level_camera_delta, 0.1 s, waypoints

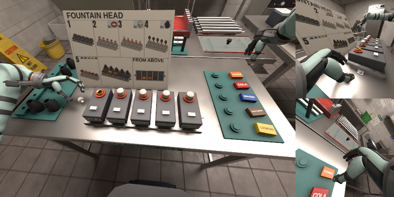R 416 288 418, 0 100 0, 35 0 94, 59, tips 13 3 105, 18 75 105, 4 75 105. L -300 352 286, 61 66 -44, -67 14 -73, 40, tips 12 -13 104, 18 -65 105, 3 -66 106. Base. Head 5 37. Camera 404, -2 81 59, 100 3 0

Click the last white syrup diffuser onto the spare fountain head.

R500500500500499500501t500500500i500500500m499500500 L500527500501500501501t500501500i500500500m500499500 B501499500 E497500
